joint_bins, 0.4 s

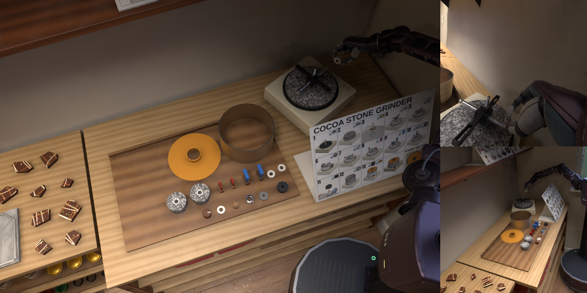R joints 54 117 -80 78 -12 33 137, 313 -632 215, 42 23 -88, 83 -49 26, 12, tips 10 23 104, 12 56 105, 5 37 53, -9 36 47, -18 35 42. Torso joints 632. Base. Camera 411 265 1156, 19 -43 -88, -96 -28 -7

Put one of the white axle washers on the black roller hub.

131 91 124 59 133 159 115 0 128 128 128 128 128 128 128 128 128 128 128 128 128 128 128 128 128 128 128
